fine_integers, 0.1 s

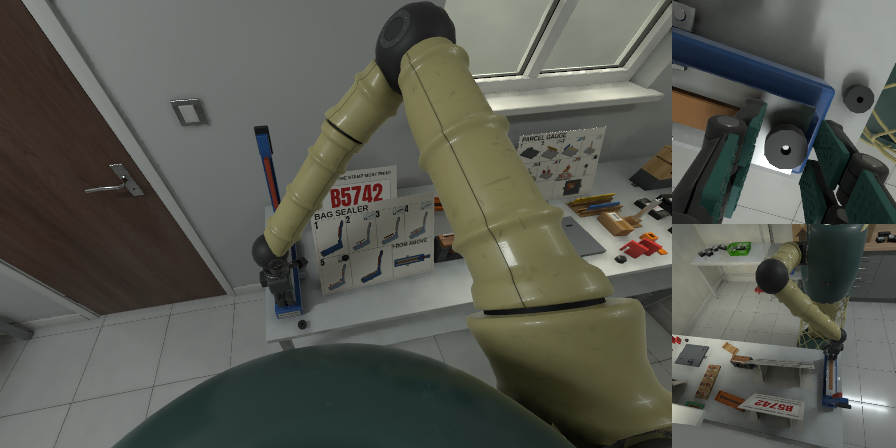R 502 97 105, 0 0 -100, -100 -9 0, 36. Base. Head -8 49. Camera 128 -10 847, 65 -9 -76, -13 -99 0
50201,9668,10538,23179,-21158,-30,3587,0,0,0,-1321,8564

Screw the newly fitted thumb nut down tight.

50118,9668,10521,23179,-21158,-33,1988,-5,0,-2,-1342,8541
